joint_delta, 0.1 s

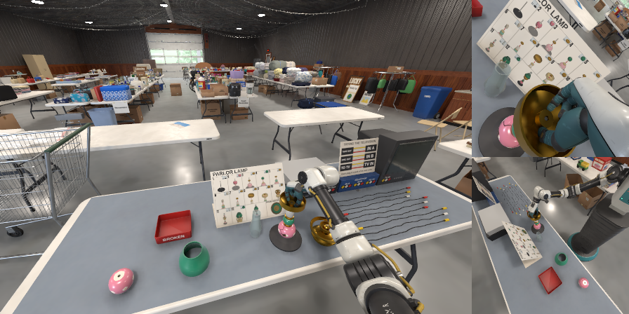R joints 30 43 78 48 -74 -14, 541 -515 976, 0 0 -100, 100 9 0, 17, tips 15 24 124, 15 69 126, 7 44 74, -10 40 66, -21 39 60. Torso joints 399. Base. Camera 81 -42 1530, 81 -35 -47, -40 -92 0

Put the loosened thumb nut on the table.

R500500501500500500494t500503500i500494500m500500500r500500500l500500500 B500500500
